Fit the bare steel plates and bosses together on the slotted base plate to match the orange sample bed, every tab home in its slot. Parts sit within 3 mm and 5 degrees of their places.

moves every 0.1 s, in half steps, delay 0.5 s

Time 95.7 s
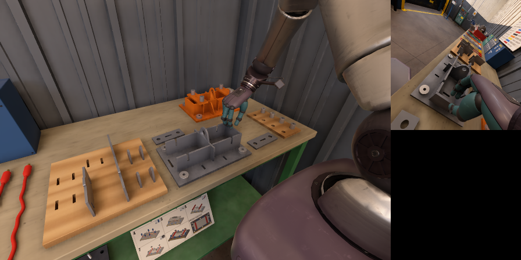C535 R535591393497600498413496450017t515531624i524563625m507563625r490541563l478540556e552478351

R422484448
R411492442501500498500
R403500437
R396504433
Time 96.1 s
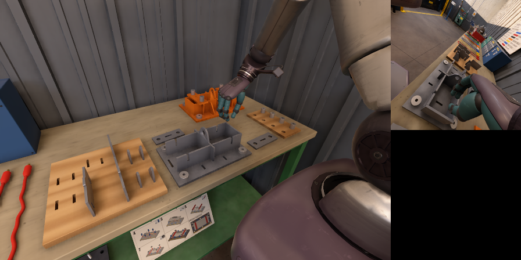C535 R529582389497600498413496450017t515531624i524563625m507563625r490541565l478539560e549471345

R394506432
R392506431e466490476
R391506428500500500500e466492476
R391506428501500498500e463496476
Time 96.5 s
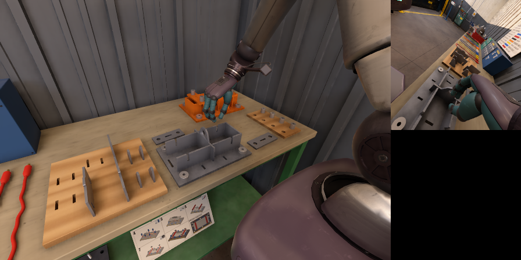C535 R515579381497600498413496450017t515531624i524563625m507563625r490540566l479539560e545465338

R390506430e457498478
R390506430e456500479
R390508430502500501500e453504482
R392508431e453508482
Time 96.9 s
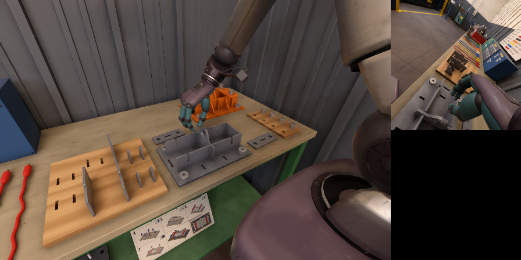C535 R496580369498600498413497450017t515531624i524563625m507563625r490540566l479539560e538463333

R393506429e449510480
R393506429501500498500e447512481
R391506428
R390506430
